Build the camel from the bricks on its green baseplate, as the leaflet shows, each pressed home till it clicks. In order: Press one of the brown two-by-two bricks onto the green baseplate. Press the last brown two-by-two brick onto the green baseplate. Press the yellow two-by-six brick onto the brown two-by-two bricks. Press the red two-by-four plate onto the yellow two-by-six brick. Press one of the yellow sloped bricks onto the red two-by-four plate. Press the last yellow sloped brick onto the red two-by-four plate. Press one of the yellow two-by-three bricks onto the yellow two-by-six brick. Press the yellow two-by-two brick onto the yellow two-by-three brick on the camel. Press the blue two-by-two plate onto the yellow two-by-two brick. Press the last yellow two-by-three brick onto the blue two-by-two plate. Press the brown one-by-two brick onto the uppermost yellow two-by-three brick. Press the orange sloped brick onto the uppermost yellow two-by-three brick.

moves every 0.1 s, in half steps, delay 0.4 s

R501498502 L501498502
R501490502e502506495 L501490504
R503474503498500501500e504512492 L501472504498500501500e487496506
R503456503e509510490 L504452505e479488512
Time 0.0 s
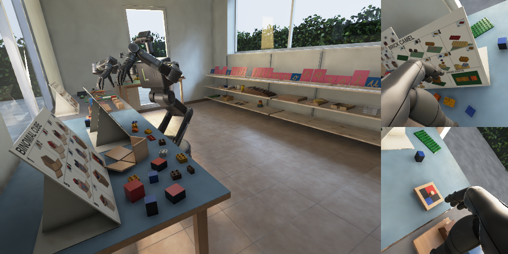C520 R329550648500600500452500412096t515488623i521606624m504606625r487607622l472604602e284516723 L391536576500600500548500587096t515512623i521394624m504394625r487393622l472396602e469529603

R504442505e513502489 L504442505e474478515
R501440504e516494490 L503440503e476468517
R501448502e514490493 L501450502e482468517
R499458498e513490495 L499458498e484470516
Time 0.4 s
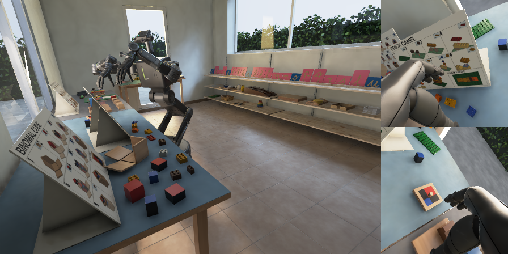C520 R329546648499600500452499412096t515488623i521606624m504606625r487607622l472604602e284517722 L391531576500600499549501587096t515512623i521394624m504394625r487393622l472396602e467528604

R501464497e515494495 L499464498e484476516
R501472497e516500497 L499472498e485482518
R501488502502500499500e513514495 L500490500502500499500e488498515
R501498502e507516496 Le492506507
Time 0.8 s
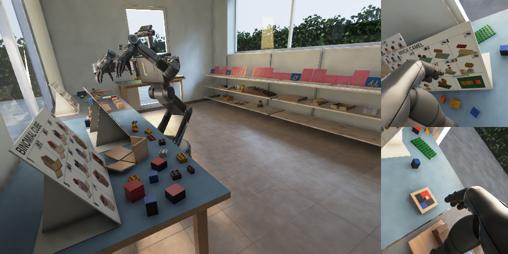C520 R329535648499600500452499412096t515488623i521606624m504606625r487607622l472604602e287515721 L391521577500600499548500587096t515512623i521394624m504394625r487393622l472396602e463522608

hold
hold
hold
hold
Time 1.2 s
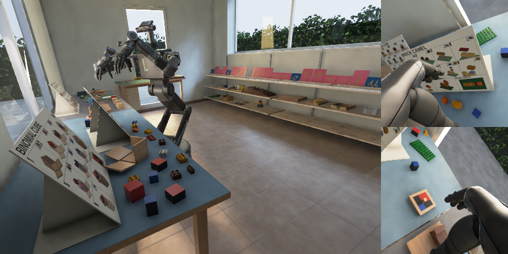C520 R329532648500600501452500412096t515488623i521606624m504606625r487607622l472604602e290517720 L391518576500600501549499587096t515512623i521394624m504394625r487393622l472396602e461520610

hold
Ri501500500r500489501l500498501
Ri502500500m501500500r500458494l502476507
Ri502500500m502500500r502437467l506446496
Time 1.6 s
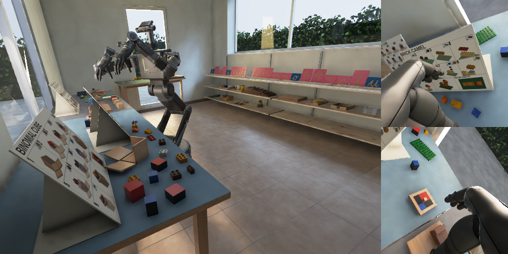C520 R329532648500600500452500412096t515488623i521606624m504606625r487607622l472604602e290517720 L391518576500600500549499587096t515512623i521394624m504394625r487393622l472396602e461520610

Rr503450448l507440468
Rl505463455
Rl501490465
Rl500500486
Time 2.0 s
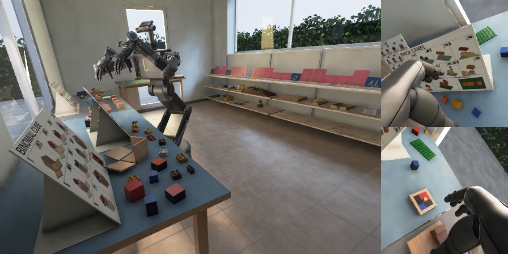C520 R329532648500600500452500412096t515488623i523605624m505606625r488561613l474576609e290517720 L391518576500600500549499587096t515512623i521394624m504394625r487393622l472396602e461520610

Ri500498501r500501495l500501494
R487498500t500506501i500491501m500494500 L512496504e513496500
R465500497500498500500t500511501i500486501m500488500 L527492512e537488498
R437500494t500512501i501488500m500488500 L552486522e564476497
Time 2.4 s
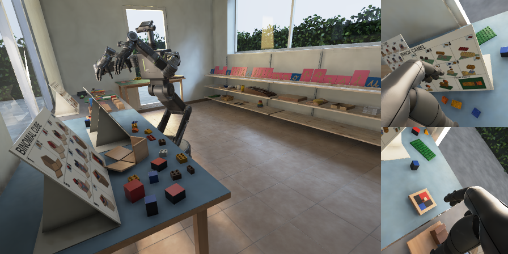C520 R329532648500600500452500412096t515488623i523606624m506606625r490539571l478539563e290517720 L391518576500600500549499587096t515512623i521394624m504394625r487393622l472396602e461520610

R415500493498496501500t500513500i501490500m500488500 L576480536e597464501
R395498489498494501500t500512500i500489500m500488500 L595476542e617454509
R379498486499494503500t500513500i500489500m500488500 L606472544500500500500e627446520
R370498483499494503500t500502500i500500499m500496500 L609472547e625450531
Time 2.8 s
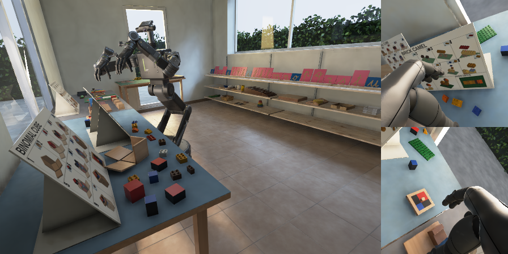C520 R323533647500600501453501412080t515498624i523592626m506595625r490540566l479539560e288517724 L395517578500600500549500587096t515512623i521394624m504394625r487393622l472396602e467518610

R365496483498494501500t500512499i500496499m500496499r500500499l500500499 L610470551e622454543
R370496485t500501500i500496500m501497500r500500499l501500500 L613470552e615468552
R381496486500496500500t500504500m501495500r499500500 L617472551
R406494485499496503500t500508499i500496500m500496499r500500499 L608474545
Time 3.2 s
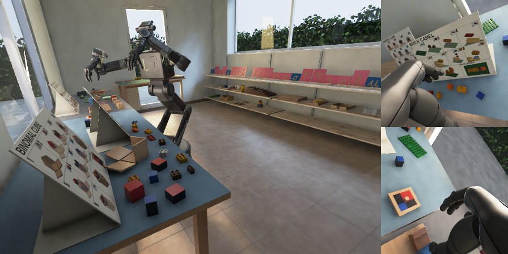C520 R301533645499600500456500410055t515511624i524581625m506582625r490540566l479539560e286516735 L415512586501600499548500587096t515512623i521394624m504394625r487393622l472396602e491509613

R430494486499496503500t501522496i499491499m499491498r500500497l500500498 L596478541
R456494490t500502500i500498500m500498500r501500500l500499500 L577482535
Rt500492501i500503500m500502501r500500501l500500501 L561484530500500500500
L538488519
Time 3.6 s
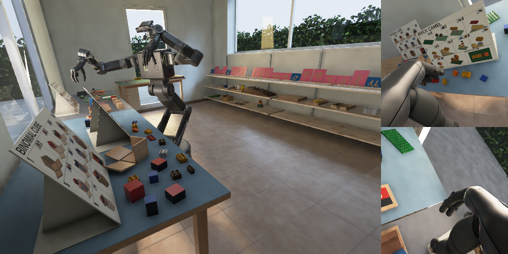C520 R277532642500600501459500409045t515517624i524577625m507578625r490540566l479539560e286515736 L437508595500600499548500588096t515512623i521394624m504394625r487393622l472396602e512504624

L518494511
hold
hold
L500498500
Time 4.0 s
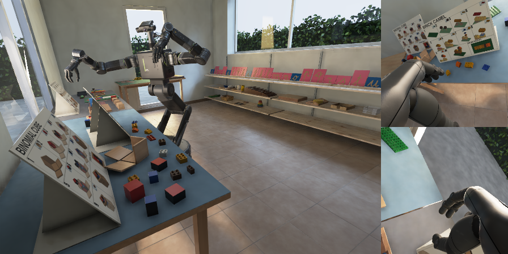C520 R271532641499600500460500408043t515519624i524576625m506577625r490540566l479539560e286515735 L449505600500600499548501588096t515512623i521394624m504394625r487393622l472396602e523503633

hold
hold
R501496502 L501496502
hold
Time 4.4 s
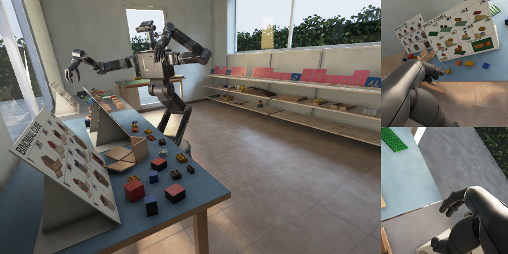C520 R271532641499600500460499408045t515517624i524577625m506577625r490540566l479539560e286515735 L449505601500600500548500587096t515512623i521394624m504394625r487393622l472396602e523503633

R501496502 L501496502
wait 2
B500501501
B501509506
B502522514
B503538524
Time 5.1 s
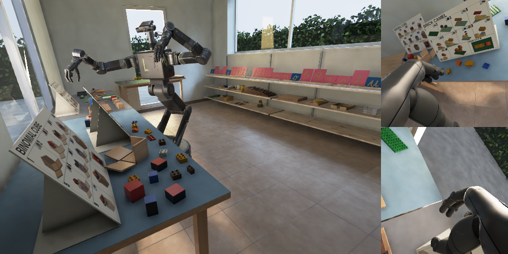C520 R271532641499600500460499408045t515517624i524577625m506577625r490540566l479539560e286515735 L450504601500600500548500587096t515512623i521394624m504394625r487393622l472396602e523503633

B504549531
B504557536
L506500500 B504559537
B504555535
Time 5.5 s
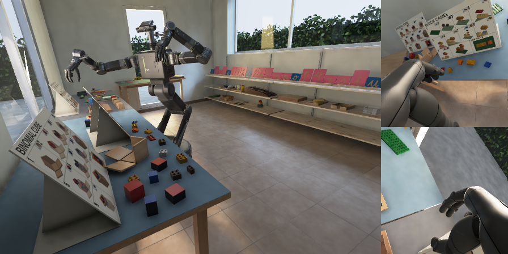C520 R277532635500600499462499408045t515517624i524577625m506577625r490540566l479539560e293515726 L456504599501600499546500589096t515512623i521394624m504394625r487393622l472396602e533503633

B503547530
B502536523
B501521514
B502509507
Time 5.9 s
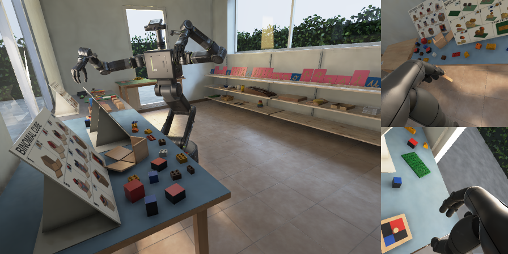C520 R308531607499600500472500404045t515517624i524577625m506577625r490540566l479539560e313515700 L490505590500600500537500593096t515512623i521394624m504394625r487393622l472396602e562503632

B507506507
B514511514
B522519523
B529528531
